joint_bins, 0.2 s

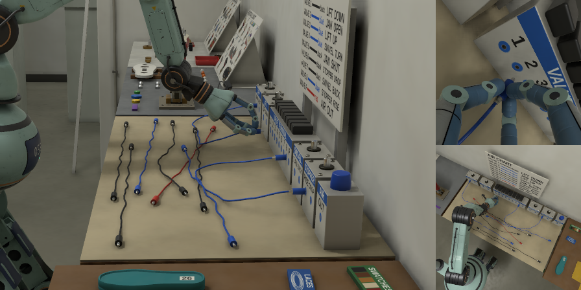R joints -19 49 107 32 -42 44, 626 138 846, 83 -7 -56, 22 -87 44, 7, tips 0 -14 146, 5 3 143, -12 8 146. Torso joints 280. Base. Camera 401 -1763 1344, 7 96 -28, 100 -6 2

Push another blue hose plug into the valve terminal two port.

131 132 123 118 131 129 0 128 128 128 128 128 128 128 128 128 128 128 128 128
